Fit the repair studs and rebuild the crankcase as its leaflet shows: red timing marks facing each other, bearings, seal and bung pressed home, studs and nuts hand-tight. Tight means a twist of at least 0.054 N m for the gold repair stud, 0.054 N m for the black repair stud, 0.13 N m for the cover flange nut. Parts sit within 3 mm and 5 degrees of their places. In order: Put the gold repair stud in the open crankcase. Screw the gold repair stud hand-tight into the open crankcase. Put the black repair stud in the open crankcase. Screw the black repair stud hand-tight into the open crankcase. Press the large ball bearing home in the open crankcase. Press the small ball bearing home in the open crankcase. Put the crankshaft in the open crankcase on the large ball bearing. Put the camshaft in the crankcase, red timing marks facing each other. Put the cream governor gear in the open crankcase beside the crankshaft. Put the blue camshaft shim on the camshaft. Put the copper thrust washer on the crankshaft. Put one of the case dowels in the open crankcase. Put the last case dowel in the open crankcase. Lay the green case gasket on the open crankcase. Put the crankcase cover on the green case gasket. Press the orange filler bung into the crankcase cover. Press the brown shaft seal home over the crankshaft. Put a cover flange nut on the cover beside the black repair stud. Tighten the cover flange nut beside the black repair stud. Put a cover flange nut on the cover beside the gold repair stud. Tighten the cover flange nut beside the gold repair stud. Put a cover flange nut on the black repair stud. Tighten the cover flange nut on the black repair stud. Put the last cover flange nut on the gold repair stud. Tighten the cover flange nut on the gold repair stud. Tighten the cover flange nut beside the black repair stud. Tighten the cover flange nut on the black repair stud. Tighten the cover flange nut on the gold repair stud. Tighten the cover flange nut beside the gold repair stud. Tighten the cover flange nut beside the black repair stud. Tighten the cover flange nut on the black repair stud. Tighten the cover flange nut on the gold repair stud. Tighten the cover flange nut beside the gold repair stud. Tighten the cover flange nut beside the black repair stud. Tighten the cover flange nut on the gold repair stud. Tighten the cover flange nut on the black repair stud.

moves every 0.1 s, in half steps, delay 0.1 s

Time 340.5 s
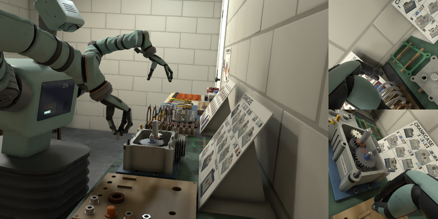C510 R472553460499600500593501536000t513533604i518543604m503548605e413486387 L496524589500600500401500511081t513510603i518411604m503410605e411495630

R516500617502538498500e604444637
R516500615502536500500e582452649
R518498613502536500500e563462652
R517500605500534498500
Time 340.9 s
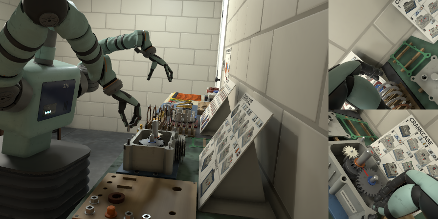C510 R477554486499600501600501508000t513533603i518543604m503548605e436474416 L496524589500600500401500511081t513510603i518411604m503410605e411496630

R512512581500528498500
R506522554502518500500
R502524526502510500500
R498520504
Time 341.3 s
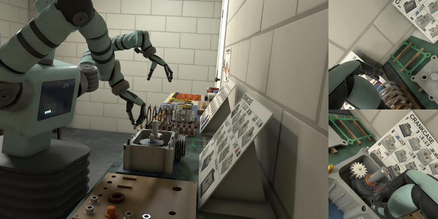C510 R479557502500600500599500490000t513533603i518543604m503548605e443471442 L496524589500600500401500511081t513510603i518411604m503410605e411495630

R498510498
R498502498
hold
hold
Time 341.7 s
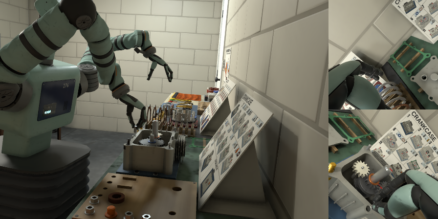C510 R480559502500600501599500489000t513533603i518543604m503548605e445472445 L496524589500600500401500511081t513510603i518411604m503410605e411495630

hold
hold
hold
R498496496
hold
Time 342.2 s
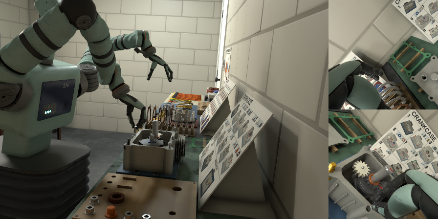C510 R480559502500600501599500489000t513533603i518543604m503548605e445472445 L496524589500600500401500511081t513510603i518411604m503410605e411495630

hold
hold
R496500498
R494504498
R494508498t498504499i499500500
